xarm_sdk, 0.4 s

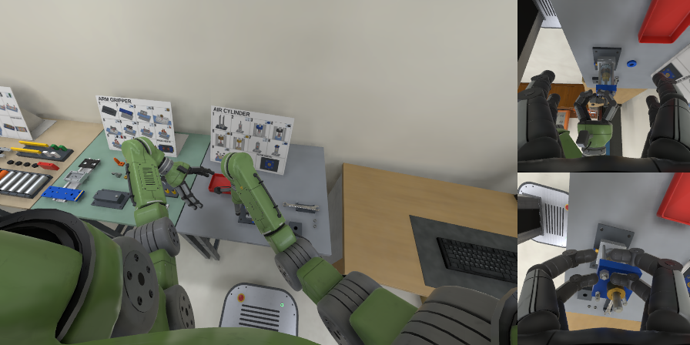R 430 123 150, 0 0 -100, 97 26 0, 15, tips 18 -16 131, 18 15 131, -18 16 131, -18 -15 131. L 449 281 202, 0 -65 -76, 100 0 0, 126, tips 18 74 147, 18 -74 147, -18 -74 147, -18 74 147. Base. Camera 106 13 835, 58 8 -81, 14 -99 0
right.set_servo_cartesian([429.9, 122.9, 150.2, 179.8, -0.2, 104.8])
right.set_gripper_position(100)
right.move_thumb(18.4, -15.5, 130.8)
right.move_index(18.4, 15.4, 130.7)
right.move_middle(-18.4, 16.0, 131.0)
right.move_ring(-18.4, -15.4, 130.7)
left.set_servo_cartesian([449.1, 280.7, 201.5, -179.9, 40.2, 89.9])
left.set_gripper_position(850)
left.move_thumb(18.4, 74.0, 146.6)
left.move_index(18.4, -74.1, 146.5)
left.move_middle(-18.4, -74.1, 146.5)
left.move_ring(-18.4, 74.1, 146.5)
base.move(0.0, 0.0, 0.0)

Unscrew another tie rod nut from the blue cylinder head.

right.set_servo_cartesian([430.1, 123.1, 150.2, 179.8, -0.2, 104.9])
right.set_gripper_position(0)
right.move_thumb(18.4, -7.2, 130.8)
right.move_index(18.4, 6.7, 130.8)
right.move_middle(-18.4, 9.7, 130.7)
right.move_ring(-18.4, -8.6, 130.8)
left.set_servo_cartesian([449.3, 280.9, 201.4, -179.8, 40.2, 89.9])
